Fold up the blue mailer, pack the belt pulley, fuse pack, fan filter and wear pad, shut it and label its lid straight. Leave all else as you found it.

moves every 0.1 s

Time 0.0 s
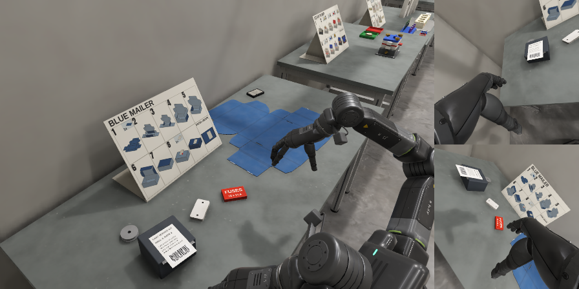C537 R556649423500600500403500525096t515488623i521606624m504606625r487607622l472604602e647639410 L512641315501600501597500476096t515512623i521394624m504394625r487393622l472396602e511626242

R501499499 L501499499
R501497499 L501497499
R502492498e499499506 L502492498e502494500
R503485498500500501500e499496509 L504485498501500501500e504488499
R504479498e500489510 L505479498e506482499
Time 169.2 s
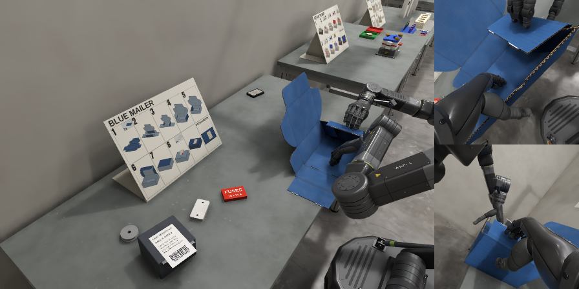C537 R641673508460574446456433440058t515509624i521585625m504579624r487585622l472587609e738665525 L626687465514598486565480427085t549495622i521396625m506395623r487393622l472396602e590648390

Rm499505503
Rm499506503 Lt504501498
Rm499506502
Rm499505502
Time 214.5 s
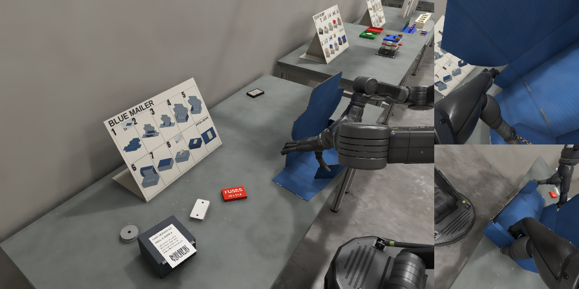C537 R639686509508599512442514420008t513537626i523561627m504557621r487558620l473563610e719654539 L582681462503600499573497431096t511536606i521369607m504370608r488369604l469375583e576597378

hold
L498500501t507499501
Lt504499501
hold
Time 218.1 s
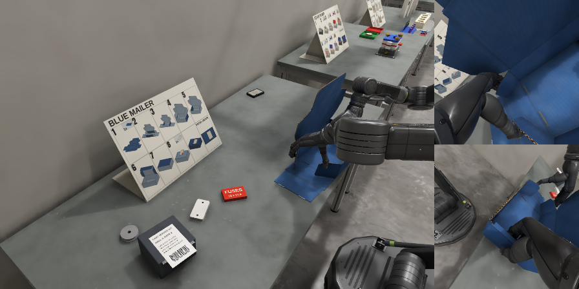C537 R639686509509599512442514420004t514535624i522556625m503552618r489549616l472563610e719654539 L584677464504600497571495430096t514518620i521388620m504398626r488398622l472399604e576595380

hold
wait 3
R502497500
hold
hold
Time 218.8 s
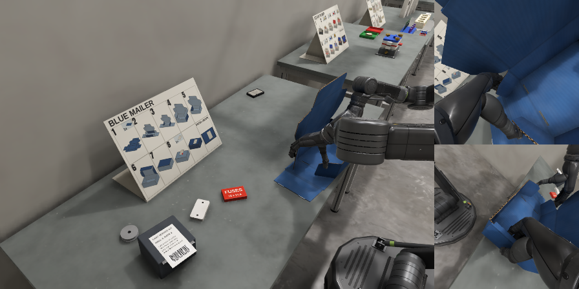C537 R639685509508599512443514419004t514535624i521556625m502552618r489548616l472563610e719654539 L584677464504600497571495430096t514518620i521387620m504398626r488398622l472399604e576595380

hold
R500499499501501500500
R500500499502501499500
R500500499504501498500
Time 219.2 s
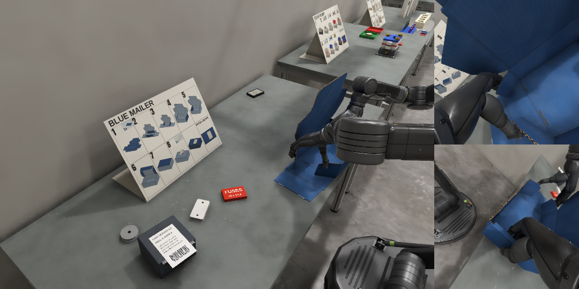C537 R639686509510599513443517420004t514535624i521556625m502552618r489548615l472563610e718654539 L584677464504600497571495430096t514518620i520387620m504398626r488398622l472399604e576595380

R500501499505502497500
R500501499505502497500
R500501499505502497500
R500501499505501497500
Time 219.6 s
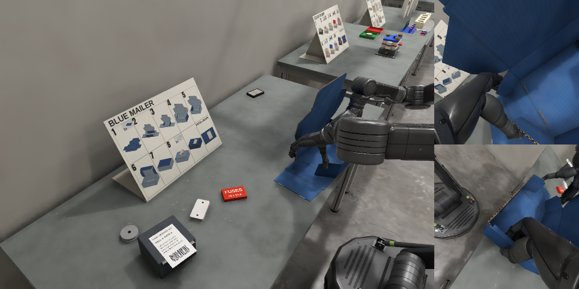C537 R639686509515597520443525422004t514534624i521555625m502552617r489548615l472563610e715653539 L584677464504600497571495430096t514518620i520387620m504398626r488398622l472399604e576595380

R500501499505501497500
R500502499505501497500
R500502499505502497500 Lm500500499
R500502499504502497500
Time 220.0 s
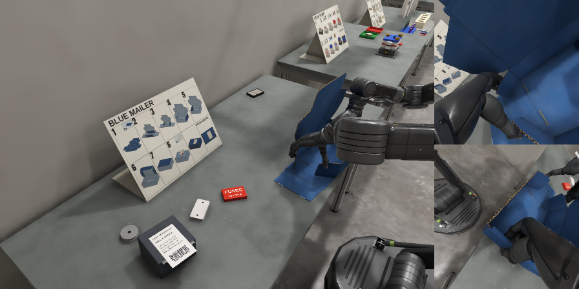C537 R639687509518595525444531424005t515533624i521555624m503551617r489548615l472563610e712653538 L584677464504600497571495430096t514518620i520387620m504398625r488398622l472399604e576595380

hold
R501502499502501499500i499495498
Ri499494497 Lm500501501
Ri499493497
Ri499492497 Lt500499501i501503502m500504501r500503500l500502501
